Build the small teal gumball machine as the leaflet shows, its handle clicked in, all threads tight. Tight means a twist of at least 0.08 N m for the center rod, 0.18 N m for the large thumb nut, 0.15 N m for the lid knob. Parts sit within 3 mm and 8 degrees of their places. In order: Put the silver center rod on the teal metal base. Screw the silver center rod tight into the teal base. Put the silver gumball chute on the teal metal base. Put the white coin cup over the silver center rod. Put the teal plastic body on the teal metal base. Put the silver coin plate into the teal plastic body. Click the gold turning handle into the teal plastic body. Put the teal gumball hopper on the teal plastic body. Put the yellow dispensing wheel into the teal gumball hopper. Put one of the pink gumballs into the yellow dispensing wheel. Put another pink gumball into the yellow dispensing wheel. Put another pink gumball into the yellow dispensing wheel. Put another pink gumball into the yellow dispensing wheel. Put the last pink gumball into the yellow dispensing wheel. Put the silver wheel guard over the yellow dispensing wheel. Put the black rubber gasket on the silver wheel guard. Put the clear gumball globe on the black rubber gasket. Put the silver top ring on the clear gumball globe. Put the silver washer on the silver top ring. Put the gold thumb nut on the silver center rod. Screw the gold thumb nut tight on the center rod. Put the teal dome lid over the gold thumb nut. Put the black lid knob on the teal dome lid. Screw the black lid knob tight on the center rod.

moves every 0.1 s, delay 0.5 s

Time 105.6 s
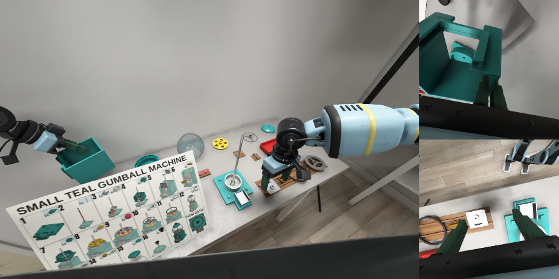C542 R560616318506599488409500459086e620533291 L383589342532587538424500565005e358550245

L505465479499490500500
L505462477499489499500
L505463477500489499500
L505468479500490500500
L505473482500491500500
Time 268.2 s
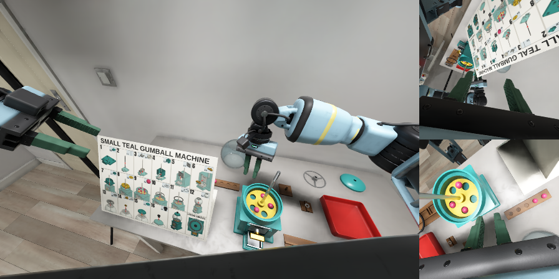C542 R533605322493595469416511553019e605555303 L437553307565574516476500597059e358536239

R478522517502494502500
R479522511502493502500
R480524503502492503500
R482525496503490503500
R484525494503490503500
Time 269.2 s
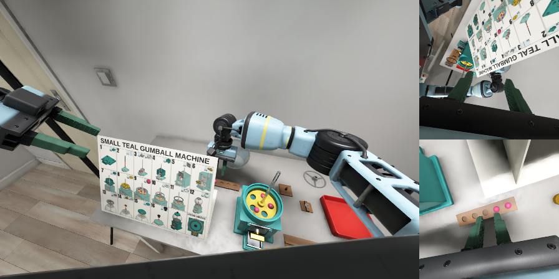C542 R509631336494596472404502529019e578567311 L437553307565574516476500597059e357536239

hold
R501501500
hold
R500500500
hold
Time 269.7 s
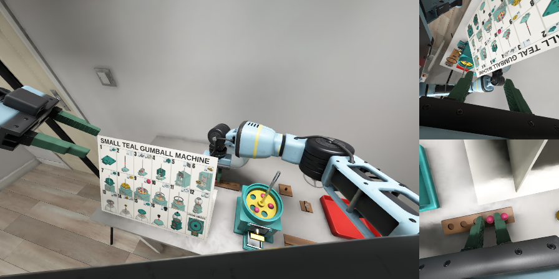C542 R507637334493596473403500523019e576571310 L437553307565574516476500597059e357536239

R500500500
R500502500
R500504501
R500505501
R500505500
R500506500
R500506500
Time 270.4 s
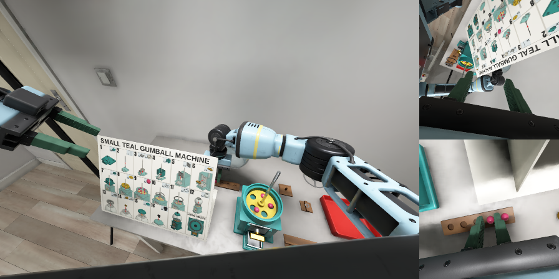C542 R507637334493596473403500524019e576571310 L437553307565574516476500597059e357536239

R500505500
R500504500
R500503500
hold
hold
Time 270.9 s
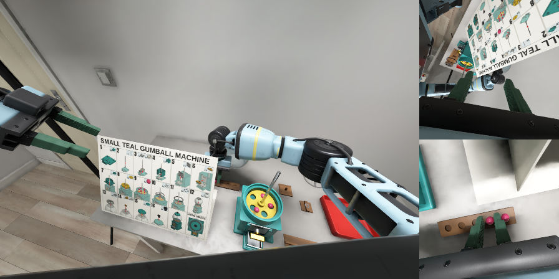C542 R507640335493596473403500524019e575573310 L437553307565574516476500597059e357536239

R500501500500500500489
hold
hold
hold
hold
hold
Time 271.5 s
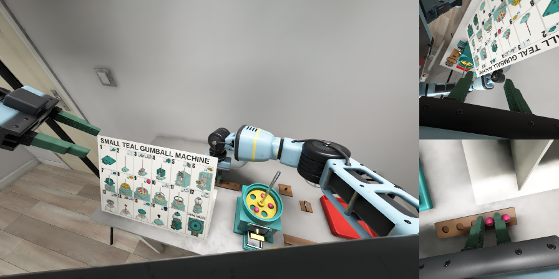C542 R507641335493596473403500524020e575573310 L437553307565574516476500597059e357536239

R500499500500500500504
R500497500
R500493501
R501489500
R503485499499499500500
R504482498498498501500
R507480497496495502500
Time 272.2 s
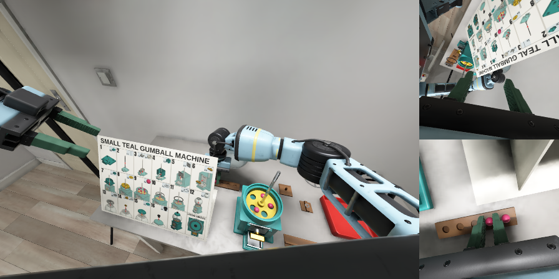C542 R507641334494596473403500524014e575573309 L437553307565574516476500597059e358536239

R512479494494493503500
R516477491493492504500
R517476489492491505500
R518476486492490505500
R517476484492490504500
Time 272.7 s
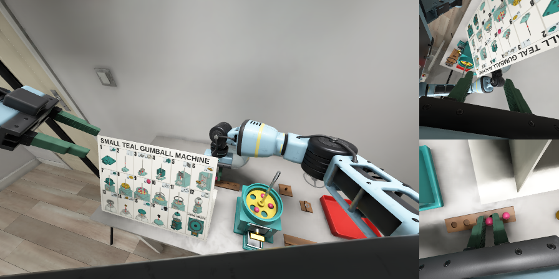C542 R509632334493595470402499520014e578569310 L437553307565574516476500597059e357536239

R515476482492491504500
R515476481492491504500
R515476481492491504500
R515476480492491504500e513491497
R514476480492491504500
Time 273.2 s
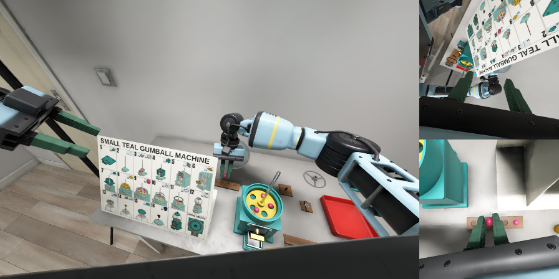C542 R518619327492589456400492503014e587566309 L437553307565574516476500597059e357536239

R514477481493491504500e513485497
R514483481494492503500
R513488482495495502500
R513495483496497502500
R513500484498498501500
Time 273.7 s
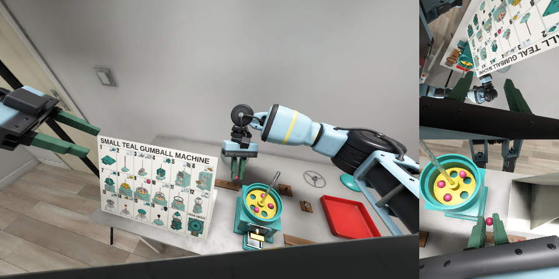C542 R527605315494581441402483486014e595562307 L437553307565574516476500597059e357536239

R512504486499499500500e514499493
R510505488
R506503492
R503502495
R502501498
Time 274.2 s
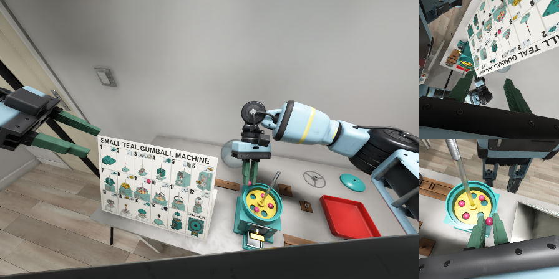C542 R534601307496577436404478480014e603560304 L437553307565574516476500597059e357536239

hold
hold
hold
R500501500
R500502500
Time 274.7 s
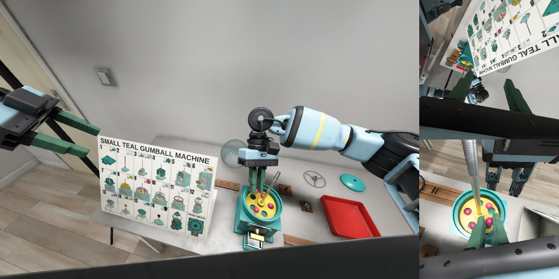C542 R537602302496576436404478480014e607560301 L437553307565574516476500597059e358536239

R500504500
R500505501
R501507501
R501507501
R500507501
R500507501
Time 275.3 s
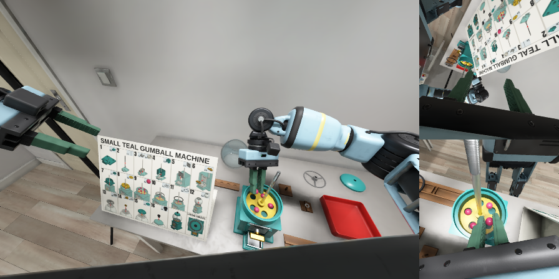C542 R537603303496576436404478480014e607560301 L437553307565574516476500597059e358536239

R500506500
R500505500
R500504500
hold
R499501500
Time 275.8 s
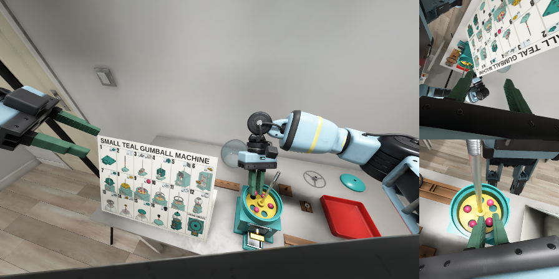C542 R537607303496576436404478480014e607562301 L437553307565574516476500597059e357536239

R499500500500500500515
R500500500500500500505
hold
hold
hold
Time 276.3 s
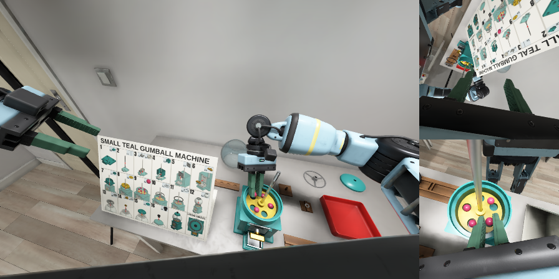C542 R537608303496576436404478480014e607563301 L437553307565574516476500597059e357536239

hold
R500498500
R500496500
R500493500
R500490501
R498487505
R495486509500501500500
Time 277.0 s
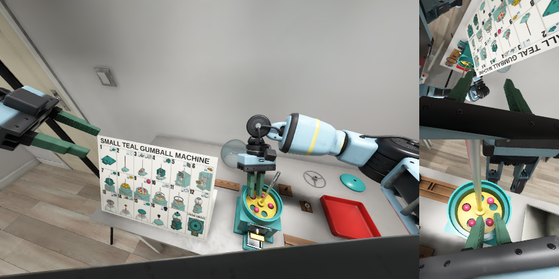C542 R537608303496576436404478480019e607563301 L437553307565574516476500597059e358536239

R490489514501502499500
R487494518502504498500
R483503521503506497500
R480510523504508496500e480497510
R478516523505509495500
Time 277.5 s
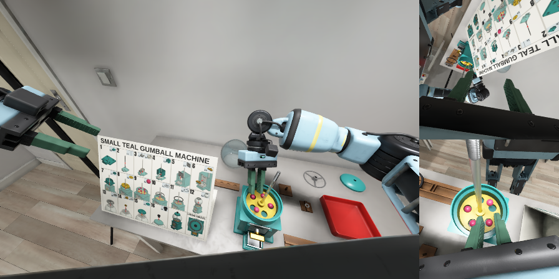C542 R536603305496577436404478480019e605560302 L437553307565574516476500597059e357536239

R477519523506510495500
R477522523506511495500
R477523524506512494500
R477523523505512494500
R477523521506511495500
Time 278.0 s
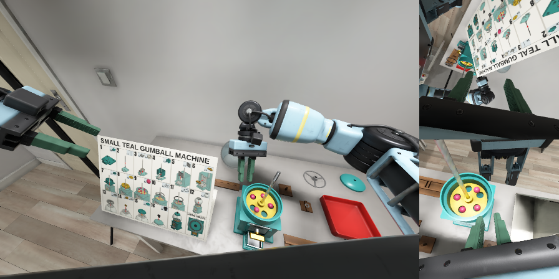C542 R528604315493580440402484490019e595559307 L437553307565574516476500597059e357536239

R478523519506511495500
R479524516506512494500
R479525512506512494500
R479524509506512494500
R482522506506510495500
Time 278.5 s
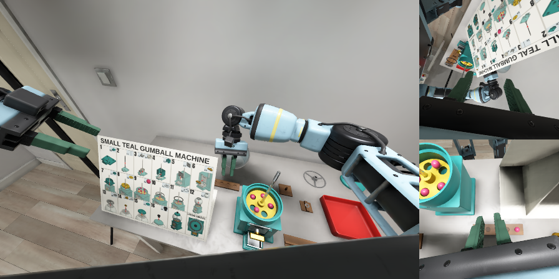C542 R515616328491586450401495510019e581562311 L437553307565574516476500597059e357536239

R486521504505508496500
R490518502504506497500
R493513501502504499500
R497508501501502500500
R499505500
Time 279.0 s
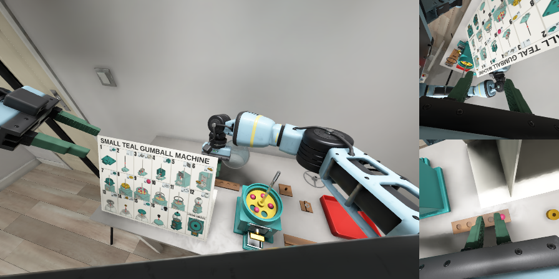C542 R503629335491592461405504531019e569566312 L437553307565574516476500597059e358536239

R500502500
hold
hold
R500501499
R500502500
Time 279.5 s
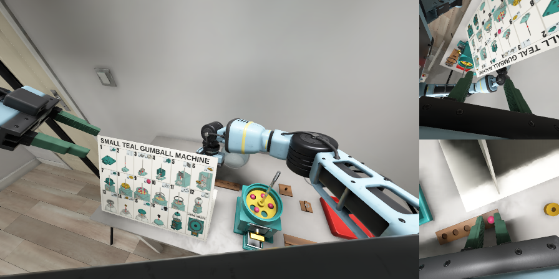C542 R499636336492594466408506539019e566569312 L437553307565574516476500597059e358536239

R500503500
R500504500
R500506500
R501507501
R501506501
R500505501
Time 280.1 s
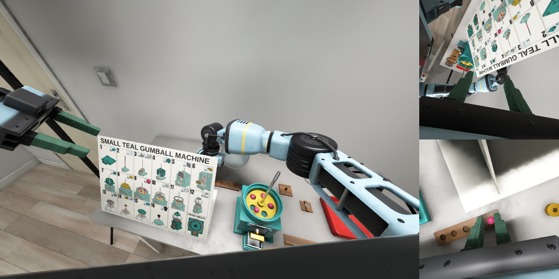C542 R499637336492594466408506539019e566569311 L437553307565574516476500597059e357536239

R500504500
R500503500
hold
hold
R500502500500500499490
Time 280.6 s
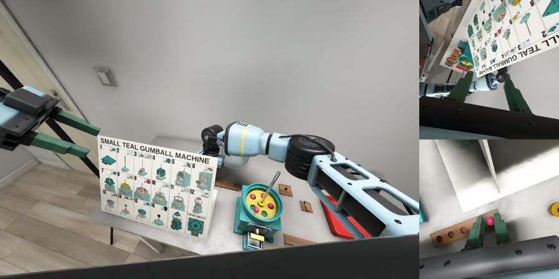C542 R500640337492594466408506539019e565571311 L437553307565574516476500597059e357536239

hold
hold
hold
hold
R501502499500500500495
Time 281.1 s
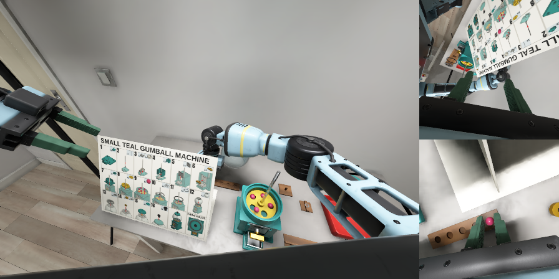C542 R499641337492594467408506539017e564571311 L437553307565574516476500597059e357536239

hold
hold
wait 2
R501500500
R501497500
R501493500
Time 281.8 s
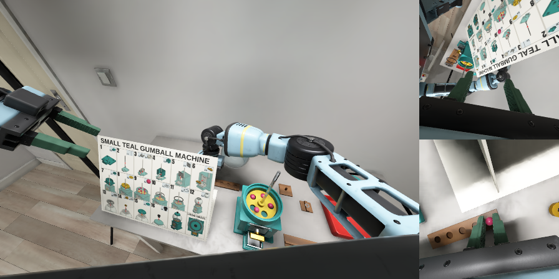C542 R500641337492594467408506539015e565571311 L437553307565574516476500597059e358536239

R501488500
R503483501
R506479501500499501500
R509476501500498502500
R513474502500497502500
R515472503500497502500
R515472503500497502500e517482501
R514475503500497502500
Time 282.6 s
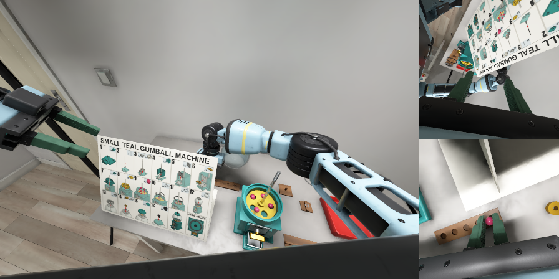C542 R501634337492594467408505538014e568567312 L437553307565574516476500597059e358536239

R512478502
R508485501500499501500
R506490501
R503496500500499500500
hold
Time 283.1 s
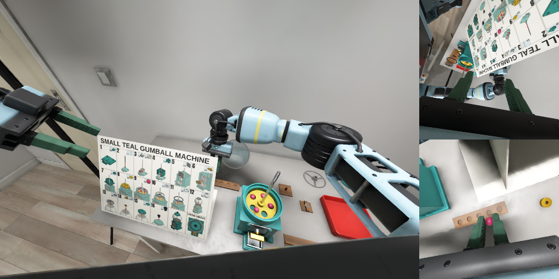C542 R508620338490594467406502534014e577559312 L437553307565574516476500597059e357536239

hold
R500500501
B499497497
R500500500 B497491491
B495485485
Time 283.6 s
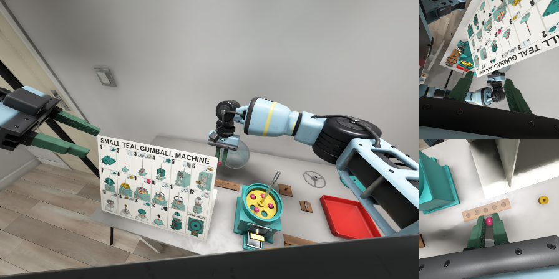C542 R511614339489594467405500532014e580556312 L437553307565574516476500597059e358536239

B493480479
B491475474
B490471470
B489469468
B488467466
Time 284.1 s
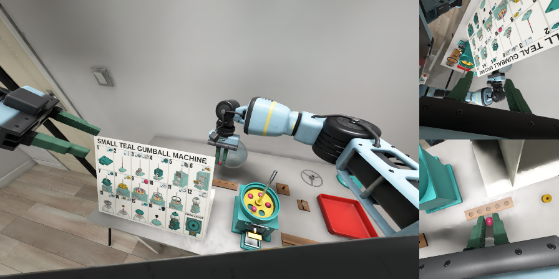C542 R512614339490594467405501532014e581556312 L437553307565574516476500597059e358536239

B487465464
B487466464
B487467465
B489469468
B490472472
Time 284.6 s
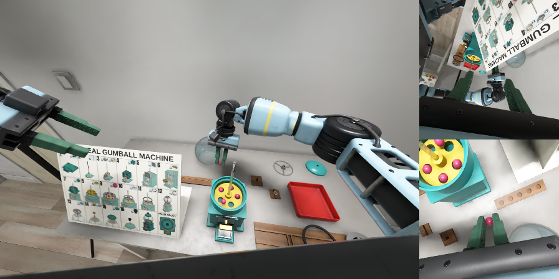C542 R512614339489594467405500532014e580556312 L437553307565574516476500597059e358536239

B492477475
B494482480
B496487487
B497493493
hold
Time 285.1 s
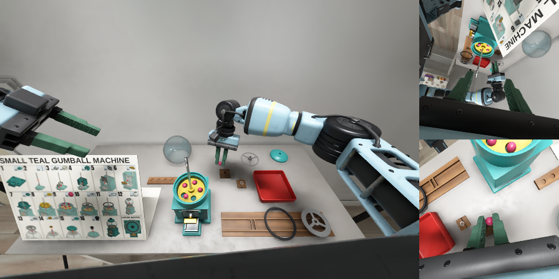C542 R511614339489594467405500532014e580556312 L437553307565574516476500597059e357536239

hold
hold
hold
hold
hold
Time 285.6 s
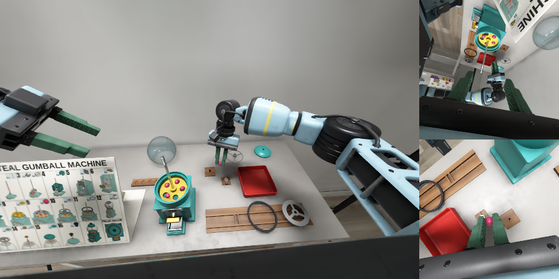C542 R511614339489594467405500532014e580557312 L437553307565574516476500597059e357536239

hold
hold
R499498498501499500500
R499496495503497500500
R498492491506495499500
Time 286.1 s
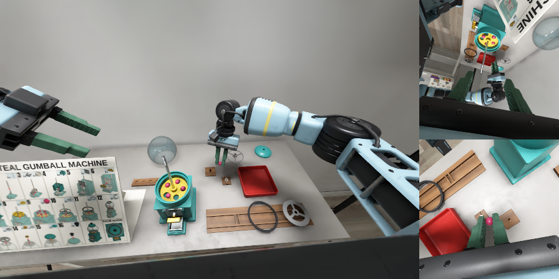C542 R511614339489594467405500532014e580556312 L437553307565574516476500597059e357536239

R496490487508494498500
R494487484510492498500
R494484482512491498500
R494483481512490498500
R493483480512490498500
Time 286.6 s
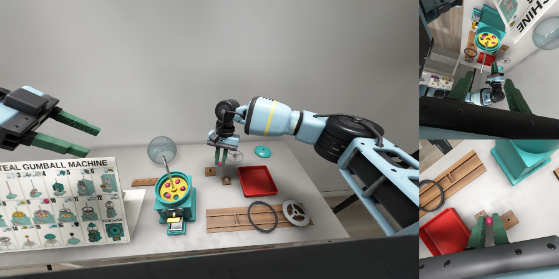C542 R511612337491595472404499528014e581555312 L437553307565574516476500597059e357536239

R491485480512490499500
R489487480512489499500
R487490480512489499500
R484493479512489500500
R481497478511489501500
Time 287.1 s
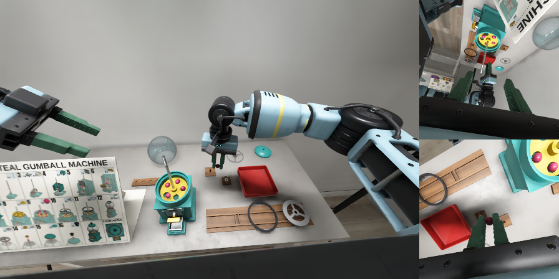C542 R507604327498600492401499511014e583547312 L437553307565574516476500597059e357536239

R480499478511489502500
R479499479510489502500
R478500480509490502500
R478501484508491501500
R479502488506492501500
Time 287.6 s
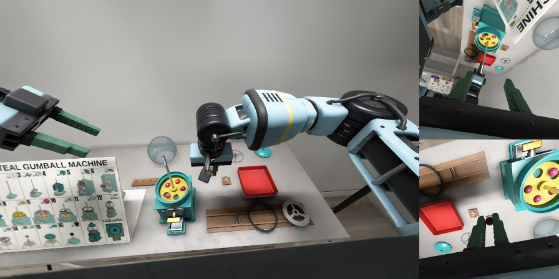C542 R499599315498599515401499490014e578542313 L437553307565574516476500597059e357536239

R479504492503494501500
R479505494501496500500
R479505496501496500500
R479505497500496500500
R482505498500497500500
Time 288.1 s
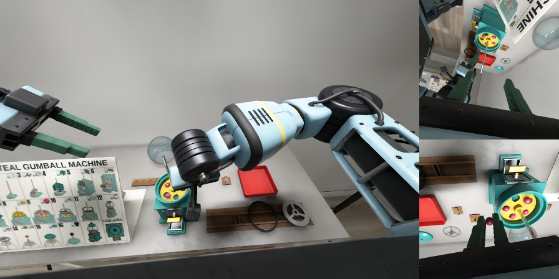C542 R488599306491595530404500472014e566540314 L437553307565574516476500597059e358536239

R486504499500498501500
R490503499
R493502499500499500500
hold
R499500500
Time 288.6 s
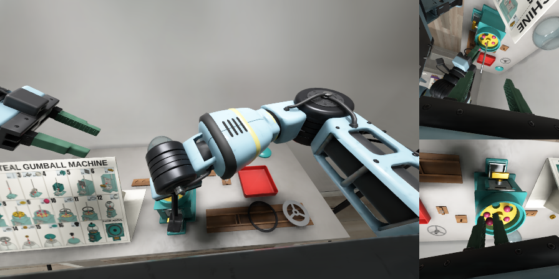C542 R477602304489595530406500465014e555542314 L437553307565574516476500597059e358536239

hold
hold
R500501500
R500502500
R500503500
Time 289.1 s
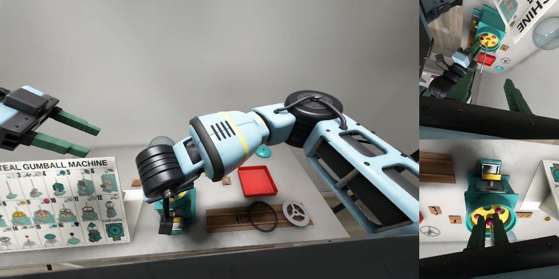C542 R473603303488595530407500463014e552542313 L437553307565574516476500597059e357536239

R500504500
R500506501
R500507501
R501507501
R501506500
R500505500
R500505500
